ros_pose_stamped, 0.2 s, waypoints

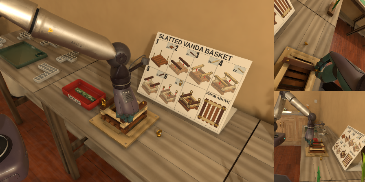R 490 -110 116, -4 45 -89, -1 -89 -45, 4, tips 14 36 124, 24 53 126, 6 56 125, -10 42 56, -22 41 51. Base. Camera 189 -617 672, 46 65 -61, 81 -58 -1
pose: {position: {x: 0.4899, y: -0.1098, z: 0.1159}, orientation: {x: -0.973, y: 0.002, z: 0.020, w: 0.230}}
gripper: {position: 0.0037}
thumb: {thumb_x: 0.0142, thumb_y: 0.0360, thumb_z: 0.1242}
index: {index_x: 0.0242, index_y: 0.0533, index_z: 0.1259}
middle: {middle_x: 0.0059, middle_y: 0.0560, middle_z: 0.1254}
ring: {ring_x: -0.0099, ring_y: 0.0425, ring_z: 0.0562}
little: {little_x: -0.0218, little_y: 0.0415, little_z: 0.0508}
base: {forward: 0.0000, left: 0.0000, turn_left: 0.000}

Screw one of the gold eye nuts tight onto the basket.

pose: {position: {x: 0.4888, y: -0.1071, z: 0.1150}, orientation: {x: -0.923, y: 0.307, z: -0.050, w: 0.229}}
gripper: {position: 0.0000}
thumb: {thumb_x: 0.0171, thumb_y: 0.0533, thumb_z: 0.1177}
index: {index_x: 0.0216, index_y: 0.0433, index_z: 0.1219}
middle: {middle_x: 0.0053, middle_y: 0.0469, middle_z: 0.1208}
ring: {ring_x: -0.0100, ring_y: 0.0418, ring_z: 0.0565}
little: {little_x: -0.0214, little_y: 0.0415, little_z: 0.0507}
base: {forward: 0.0001, left: 0.0002, turn_left: 0.000}
